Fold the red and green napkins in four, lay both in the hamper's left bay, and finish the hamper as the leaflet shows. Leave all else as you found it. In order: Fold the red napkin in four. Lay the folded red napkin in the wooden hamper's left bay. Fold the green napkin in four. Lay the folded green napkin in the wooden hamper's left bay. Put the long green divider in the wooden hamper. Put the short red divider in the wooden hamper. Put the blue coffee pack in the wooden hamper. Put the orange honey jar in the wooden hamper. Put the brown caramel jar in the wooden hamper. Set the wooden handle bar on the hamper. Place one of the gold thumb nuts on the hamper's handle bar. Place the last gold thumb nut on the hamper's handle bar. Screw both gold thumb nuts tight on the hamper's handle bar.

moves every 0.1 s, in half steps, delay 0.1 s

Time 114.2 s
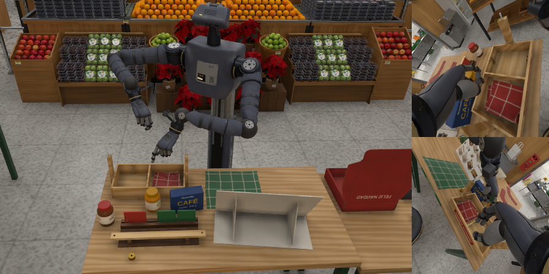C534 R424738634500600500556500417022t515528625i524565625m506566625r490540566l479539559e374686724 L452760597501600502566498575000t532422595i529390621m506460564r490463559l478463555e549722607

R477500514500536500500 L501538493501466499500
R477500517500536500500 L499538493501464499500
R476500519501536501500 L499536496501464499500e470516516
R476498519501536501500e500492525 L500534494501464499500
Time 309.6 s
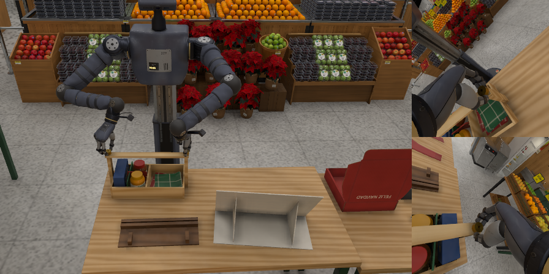C534 R386749593500600500448500415023t513527623i524566625m505564624r490543556l478542551e326703650 L478749596500600500488500401025t517475625i525436626m506435626r490457556l478458551e527671616

Rt501492501i500507500m501510501r500496504l500500503 Li499490500m500492500r500503503l500501504
Rt501495501m501507501r500499505l500499504 Lt499504499i499493499r500502506l500501503
Rr500499503 Lr500501504l501501505
Rr500500506l501498505 Lr500500503l500500503
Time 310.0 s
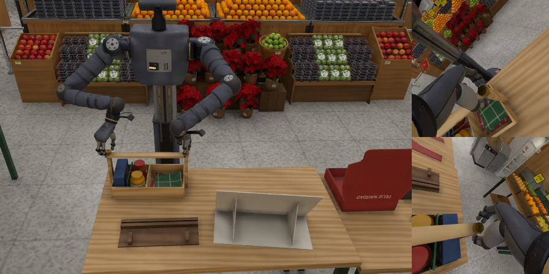C534 R386749593500600500448500415040t514519624i524574626m506574625r490541559l478541554e326704650 L478749596500600500488500401040t516481625i524426626m506426626r490460559l478460554e527671616

R500500500500476500500l501498503 L501500501500478500500r500500502l500500503e513496504
R500500500500436500500r500499505l501499503 L501500501500436500500r500500502l500500502
R499498501500406500500l500500502e432428540 L501498501500406500500r500500502e562504531
R500496503500396500500 L500498503500396500500r500500502
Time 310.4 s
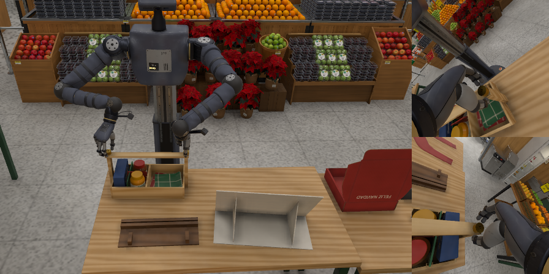C534 R386749593500600500467500406040t514519624i524574626m506574625r490540565l479539558e322700653 L478749596500600500509500400040t515481624i524425625m506425626r490460563l478460558e530671617

R500496503499396499500l500500501 L500498503500396500500r500500502l500500501e575498546
R501498501500400497500e463426517 L501500501500400503500
R500498500500408497500e476424496 L501500499500408503500l501501501
R500498497499420499500e487434482 L501500499499422501500
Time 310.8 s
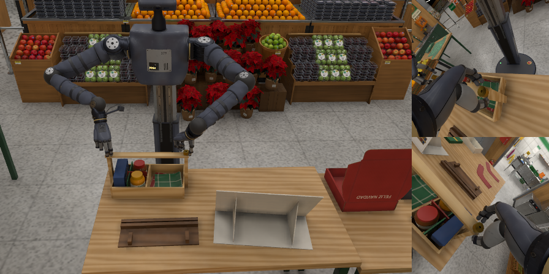C534 R386749593499600501541501409040t514519624i524574626m506574625r490540566l478539560e311684659 L478749596501600500574499433040t515481624i524425625m506425626r490460565l478460559e545671627

R499498496499432499500e497448475 L500500500499432501500
R497498497500436497500e503462475 L499498501499436501500
R497498500500436497500 L500498500500436500500
R500500500500436500500 L500500500500436500500e527472524
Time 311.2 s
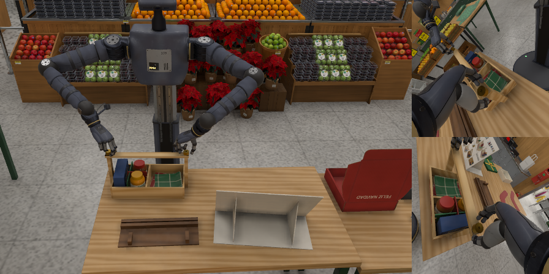C534 R386749593499600500582501442040t514519624i524574626m506574625r490540566l479539560e310673654 L478749596500600500598499481040t515481624i524425625m506425626r491460566l479461559e555668635

R500500500500434500500 L500502500500434500500
R501498499500438497500e518508470 L500500500500440500500
R501498499500446497500 L499498501499446501500e511478511
R500500500500450500500 L499498501500450500500
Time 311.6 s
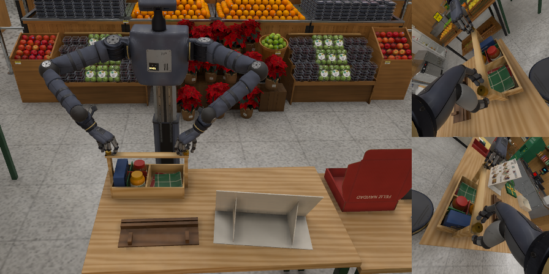C534 R386749593500600500599500485040t514519624i524574626m506574625r490540566l479539560e313674649 L478749596501600500596499527040t515481624i524425625m506425626r491460566l479461559e559662638

R500500503500450500500 L500500503501450501500e514530523
R500498500500444500500 L500498500500444500500
R501502501500436503500 L503502500500434500500
R501502499500430503500 L501500499499428499500
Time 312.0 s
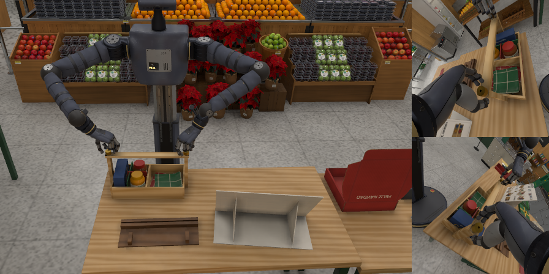C534 R386748593501600500597499524040t514519624i524574626m506574625r490540566l479539560e317676642 L478749597501600501579499561040t515481624i524425625m506425626r491460566l479461559e562666643

R500500497500418500500e549504445 L500500497499418499500
R499500499500406500500 L499500496497404500500e470556482
R499500499500398500500 L500500497497396500500
R500502500500394503500 L500500500499396499500
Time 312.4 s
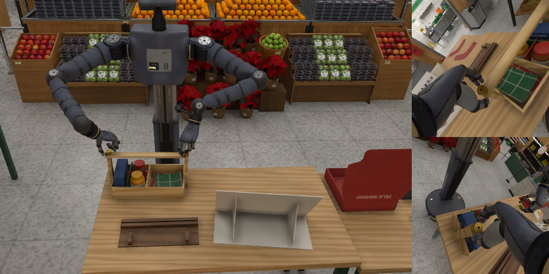C534 R386749593501600500567500575040t514519624i524574626m506574625r490540566l479539560e328677631 L478749597500600501531499595041t515481624i524425625m506425626r491460566l479461559e560678643

R500500500500394503500e562492452 L499500501501396499500e426558450
R500500500500398503500 L499500501501396499500
R500500500499426501500 L499500501500424497500
L497500503500466497500
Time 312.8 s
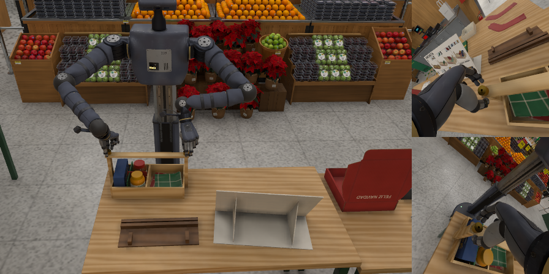C534 R386749593501600500496500600040t514519624i524574626m506574625r490540566l479539560e340677621 L478749596499600500456500590041t515481624i524425625m506425626r491460566l479461559e546691635

R499500501499492501500
L500500503
hold
hold
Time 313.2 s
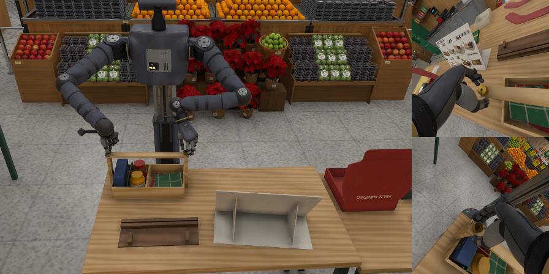C534 R386749593500600500481500598040t514519624i524574626m506574625r490540566l479539560e342676620 L478749597500600500443500582041t515481624i524425625m506425626r491460566l479461559e542694633

Rt501506500i500494500m500494500 Lt500495500i500505500m500507499
Rt501512500i500488500m500488500 L499502499t500489500i500511500m500513499
R500498500t500504500i500496500m500496500 Lt500489501i500511501
Rt501514496i499493498m500493497r500500498l500500499 Lt500491500i500504500m500505500
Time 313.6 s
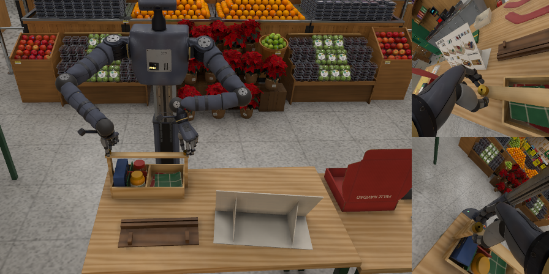C534 R386749593500600500481500598030t515524625i524569626m506569626r490540566l479539560e342676620 L478749596500600500443500582031t515477624i524430625m506431625r491460566l479461559e542694633

Rt503528489i498487495m500488494r500500497l501500497 Lt500501500m500499500
Rt504537483i497480493m499482492 Lt501491497i499506498m500507497l500500499
Rt504535484r500500497 Lt502476491i498514496m500514494r500500498l500500498
Rt504535484m499484493r500500497l501500497 Lt504463483i497520493m499521491r500500497l500500497
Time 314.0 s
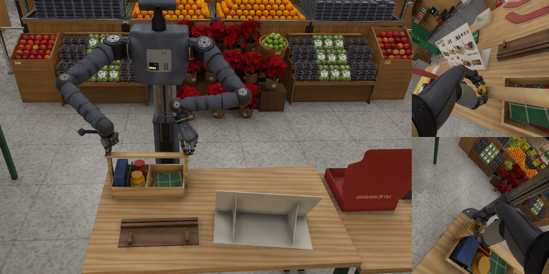C534 R386749592500600500481500598019t515531623i524565625m506564624r491540564l479539557e342676620 L478749596500600500443500582022t515472624i524434625m506434625r491460565l479461559e542694633

Rt505537483i497481493m500483493 Lt504462481i497520492m499520490
R500500503t505537482i497480493r500500497 Lt503469487i498517494m499518492r500500497l501499497
R500500503500514500500t505536483i497481493m500484493r500500497l500500498 L500500503500512500500t502476491i499514496m500515494r500500497e510488501
R500502503500552500500t504533485i497483494m500485494l500500498 L500500503500552500500t502478492i498512496m500514494l501499498
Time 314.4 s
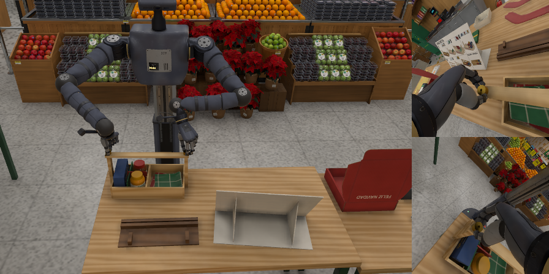C534 R386749592500600500481500598018t515531624i524564625m506564624r491540561l480539555e342676620 L478749596500600500443500582019t515470624i523436625m506436625r491460562l479461556e542694633

R500502503500588500500t504531487i497485495m500487495r499501498e461504526 L499502501501588501500t502480493i498511497m500512495r499500497l500500498
R500500503500602500500t503528489i497486495m500488495r499501498l500501498 L499502501501602501500l500500498e575442543
R500500503500604500500t503527490i497487496m500489496 L500500503500606500500t502478492m499513495r500499497l500500498
R500502503500606497500t503525491i497488496m499490496r500501499 L500500503500606500500t502476491i498512496r500499498l500499498
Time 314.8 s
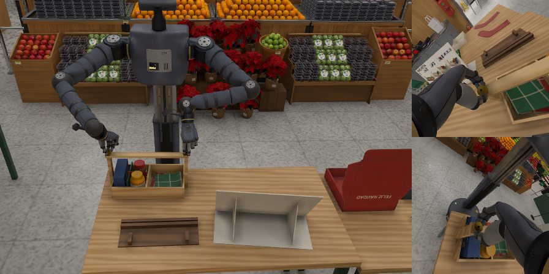C534 R386749592499600500534501594019t515530624i525564625m506564624r490540558l479540552e335677625 L478749596500600500493500600019t515471624i524437625m506436625r490460559l479460553e554685639

R500502503500602497500t503524491r500502499l500501499 L499502504501600501500t502476492e540438525
R500500503499590499500i498489496m499491496 L499502504501588501500t502477492r499499499
R501500501500578500500t503525491i498488496 L499502504501578501500l500499499
R501500501501570499500t503527489i498487495m500489495r500501499l500501500e462486544 L497502503501570501500
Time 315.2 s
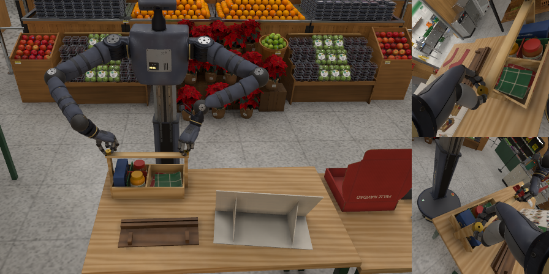C534 R386749592500600500588501548019t515530624i524564625m505563624r490542556l478541551e322677637 L478749596501600500561499579019t514470624i524437625m506436625r490459557l479459552e562672644

R501500501499558499500t504529488i498486495 L497502503501558501500t504477492i498511496r500498499e483434466
R503500503499546499500t504530488m500489495 L499500501501546501500
R503500503499542499500i497485495m500488495e489496517 L499502501500542500500e481468476
R504500501499542499500 L499502501500542500500e491510492
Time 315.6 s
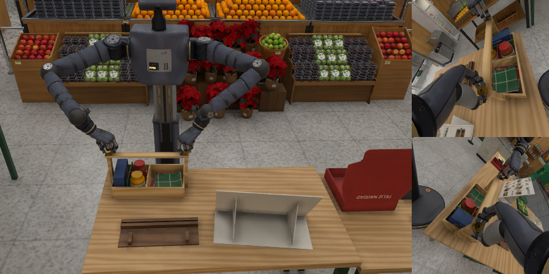C534 R386749592500600500600500506019t515530624i524564625m505563624r490543556l478542551e315675645 L478749596500600500589500546019t514471624i524437625m506437625r490457556l478458551e559659639

R504500501499546499500 L500502503500548500500e501540504
R503502500500554500500 L500502503503556500500e499558504
R503500500500562500500 L497502503503562500500e490564499
R503500500500564500500t504529488i498486495m500489495 L497502503501564501500
